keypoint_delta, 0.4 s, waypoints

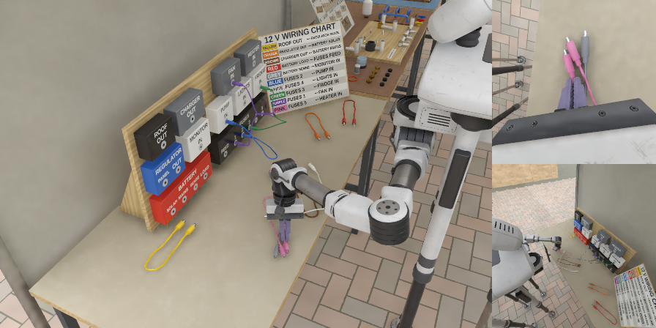R 76 1035 967, 0 97 -26, -100 0 1, 3. Base. Camera 1051, -3 61 79, 100 4 0

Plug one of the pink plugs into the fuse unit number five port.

R501499500496501501505501500 B500500500
